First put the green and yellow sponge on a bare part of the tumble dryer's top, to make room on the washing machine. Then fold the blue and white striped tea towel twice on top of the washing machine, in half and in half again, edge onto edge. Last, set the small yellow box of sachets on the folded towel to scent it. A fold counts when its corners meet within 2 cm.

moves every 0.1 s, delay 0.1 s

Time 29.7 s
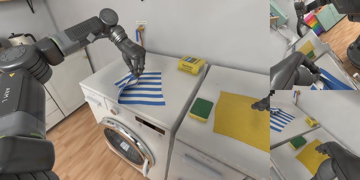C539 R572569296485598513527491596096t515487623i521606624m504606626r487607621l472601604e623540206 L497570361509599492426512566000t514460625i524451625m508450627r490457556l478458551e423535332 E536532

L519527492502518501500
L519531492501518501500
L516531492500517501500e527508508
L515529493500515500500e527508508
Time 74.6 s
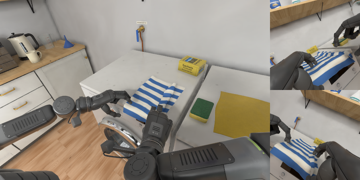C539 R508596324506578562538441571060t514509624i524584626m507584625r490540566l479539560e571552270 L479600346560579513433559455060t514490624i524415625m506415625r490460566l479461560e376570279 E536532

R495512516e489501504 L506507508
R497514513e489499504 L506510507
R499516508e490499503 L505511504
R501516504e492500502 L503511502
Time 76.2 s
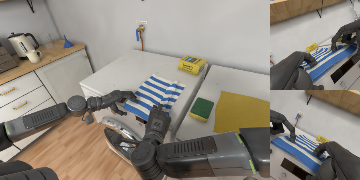C539 R510607335506578562538441571061t514509624i524584626m507586626r490540566l479539560e567551271 L485607354560578514433559455060t514490624i524415625m507415626r490460566l479461560e380572289 E536532

L501499500t501497500i500503500m500504500
L501495501t501495500i500506500m500506500
L501491503
R501501499m499496499 L502491503t500496500i500505500m500505499
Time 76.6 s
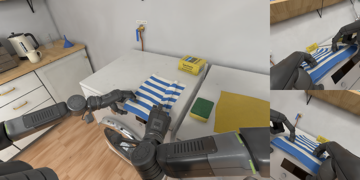C539 R510607335506578562538441571061t515509624i524584626m506586626r490540566l479539560e568551271 L485606354560579514433559455053t515487624i524420625m507419626r490460566l479461560e380572290 E536532

L502493503t500496500i500505500m500506500
Rm500495499 L501495501t500496500i500505500
R501500499t500503500i500497500m500498500 L499496499t500496500i500504500m500505500
R502496501t500506500i500495500m500499500 L499496498t500496500i500504500m500505500
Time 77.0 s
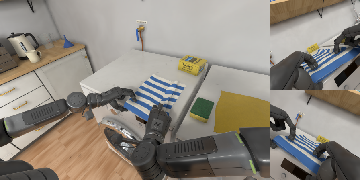C539 R510607335506578562538441571061t515509624i524584626m506585625r490540566l479539560e568551271 L485604355560579513433559455042t515483624i524426625m507425626r490460566l479461560e380570291 E536532

R503492503m500500501 L498496498t500496500i500504500m500505500
R503493503t500505500i500495500m500501500 L498496497t500496500i500504500m500505500
R502496501t500504500i500495500 L498496497t500496500i500504500m500505500
R502497499i500495500 L498496497t500496500i500504500m500505500
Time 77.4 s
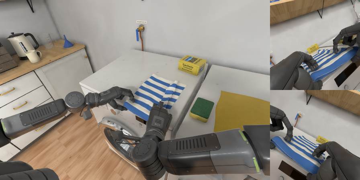C539 R511605336506578562538441571052t515515624i524578626m506585625r490540566l479539560e568549270 L484603355560579513433559455033t515479624i524430625m507430625r490460566l479461560e380570289 E536532

R501497497t500503500i500494500 L498497497t500495500i500504500m500505500
R501497496t500503500i500494500 L499497498t500495500i500504500m500506500
R502497495t500503500i500494500 L499496498t500495500i500504500m500506500
R503497494t500503500i500494500e503502499 L499496498t499495500i500504500m500506500
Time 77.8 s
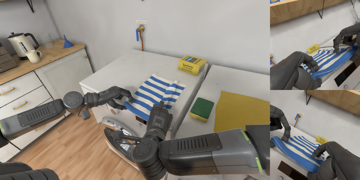C539 R511604335506578562538441571044t515519624i524570626m506586625r490540566l479539560e569549270 L483602354560579513433559455021t516472625i524436625m507438626r490460566l479461560e379570288 E536532

R503497493t500503500i500494500 L498496497t499495500i500504500m500506500
R504497492t500503500i500494500 L499496498t500495500i500504500m500506500
R506497492t500503500i500494499 L499496498t500495500i500504500m500506500
R507497492t500503500i500494499 L499496499t500495500i500504500m500506500
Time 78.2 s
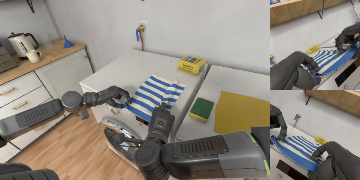C539 R513603333506578562538441571037t515522624i524563626m506586625r490540566l479539560e571549270 L482601354560579514433559455008t515466625i524441625m507446626r490460566l479461560e379570287 E536532

R506498492t500503500i500495500 L499496499t500495500i500505500m500506500
R505497493t500503500 L500496500t500495500i500505500m500505499
R504496493t500503500i500496500 L501496499t500494500i500505500
R503495495t500503500i500495500 Lt500492500i500505500
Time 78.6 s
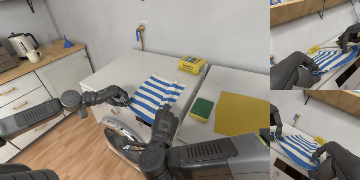C539 R515602330505578562538441571031t515526624i524557625m506586625r490540566l479539560e573548269 L482600354560579513433559455000t515463625i524446626m507450627r490460566l479461560e379570287 E536532

R502495495t500503500i500495500 L501498499t500493499i500506499
R501494497t500503500i500495500e503501499 Lt500495498
R501494498t500503500i500495499e503503499 Lt501488496i498505498m498508497r500500499l500500499
R501495499t500503500i500495499e502502499 Lt501481493i497506497m498510495r500500497l500500497
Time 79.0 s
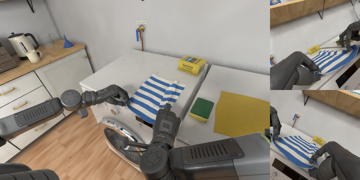C539 R516601329506578562538441571024t515529624i524551626m506586625r490540566l479539560e575547268 L482600354560579513433559455000t515462626i525450626m507450627r490460566l479461560e379570287 E536532

R501496500t500503500e501500500 Lt502476491i497508496m498512493
Rt500503500 Lr500500497l501500497
R501497500t500503500 L501497499i497508497m498512494r500500497
R501491500t500503500e502501499 L501491500r500500497l500500498
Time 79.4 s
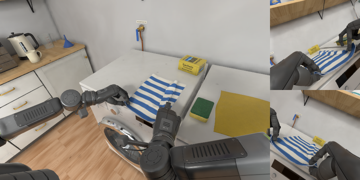C539 R516599329506578562538441571019t516533624i524547625m506586625r490540566l479539560e576547268 L482599354560579513433559455000t514461626i524450625m507450627r490460562l479461556e379569287 E536532

R502486501t499503500e507503497 L502486501m498512494r500500497l500500498
R503483502t499504500e507503497 L503482502r500500497l500500498
R504481503t500504500e507503497 L504480503l500499498
R504482504t500504500e507504497 L504481503r500499498l500499498
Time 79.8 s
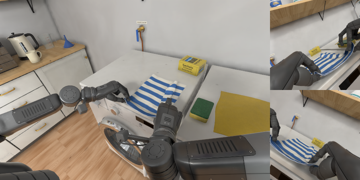C539 R517594330506578562538441571016t515535625i524548625m506586625r490540566l479539560e578548267 L483594355560579513433559455000t515461626i523450625m508451627r490460559l479460554e379567288 E536532

R503484503t500505500e507504497 L503484503
R502490501t500506499e503503499 L502490501l500499499
Rt501506499 Lr499499499l500499499
Rt501508499 L501498499
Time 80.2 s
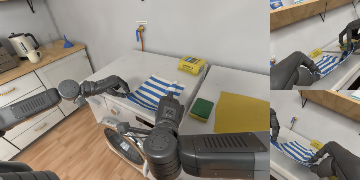C539 R518589331506579562538441571014t514538625i525549625m506586625r490540566l479539560e581549265 L484589356560579513433559455000t515461626i523450625m508451627r491459557l478459552e379565290 E536532

Lr500499499
R500499499 Lr500499499
Rt501508497i497494498m500497500r500500499l500500499 Lr500498499
Rt502514494i496491496m500493499r500500497l501500497
Rt503519492i496489495m500491499
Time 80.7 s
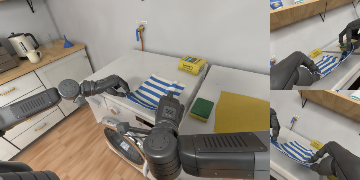C539 R518589331506578562538441571012t514541625i525550626m506586625r490540566l479539560e581549265 L484589356560579513433559455000t515461626i523450625m508451627r490458556l478458551e379565290 E536532

Rt504517493m500494499r500500497l501500497
Rr500500497l501500497 L500498498
Rt505513495r500500497
Rr500500497l500500498
